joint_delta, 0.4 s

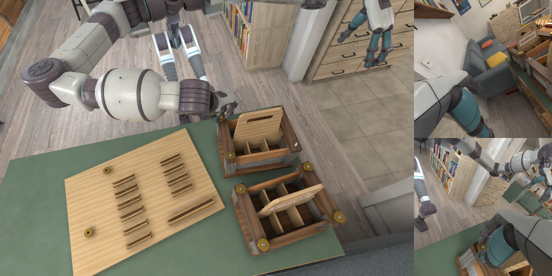R joints 131 37 -91 99 125 -69 -57, 671 4 912, -1 1 -100, -40 92 1, 17, tips 20 38 153, 34 75 155, 8 76 154. L joints 83 72 -13 110 72 -93 24, 680 498 1046, 0 0 -100, -100 -1 0, 119, tips 21 14 152, 30 -130 154, 6 -130 154. Torso joints 279. Camera 1088 -155 1523, -49 11 -86, 34 94 -7

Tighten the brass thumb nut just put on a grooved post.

R573563415625336709904485t507526491i497486495m500488495 L497502501501500502500500 T501
